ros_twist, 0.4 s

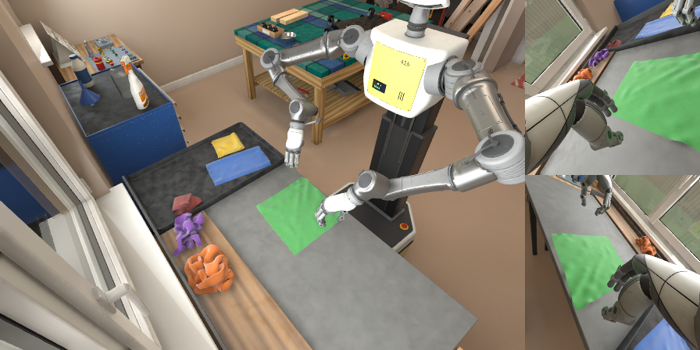R 481 -146 118, 0 0 -100, 83 57 -1, 39, tips 14 23 134, 25 78 135, 6 79 135, -11 79 132. L 591 178 125, 0 0 -100, -79 62 0, 39, tips 14 -23 134, 25 -79 135, 6 -79 135, -11 -79 131. Base. Camera 1138 607 1061, -37 -59 -72, -81 59 -7

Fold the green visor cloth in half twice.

right_twist: {linear: {x: -0.006, y: -0.013, z: 0.026}, angular: {x: 0.01, y: 0.00, z: 0.53}}
right_gripper: {position: 0.039}
right_thumb: {thumb_x: 0.000, thumb_y: 0.000, thumb_z: 0.000}
right_index: {index_x: 0.000, index_y: 0.000, index_z: 0.000}
right_middle: {middle_x: 0.000, middle_y: 0.000, middle_z: 0.000}
right_ring: {ring_x: 0.000, ring_y: 0.000, ring_z: 0.000}
left_twist: {linear: {x: 0.102, y: 0.013, z: 0.026}, angular: {x: -0.01, y: 0.00, z: -0.60}}
left_gripper: {position: 0.039}
left_thumb: {thumb_x: 0.000, thumb_y: 0.000, thumb_z: 0.000}
left_index: {index_x: 0.000, index_y: 0.000, index_z: 0.000}
left_middle: {middle_x: 0.000, middle_y: 0.000, middle_z: 0.000}
left_ring: {ring_x: 0.000, ring_y: 0.000, ring_z: 0.000}
cmd_vel: {linear: {x: 0.000, y: 0.000}, angular: {z: 0.000}}
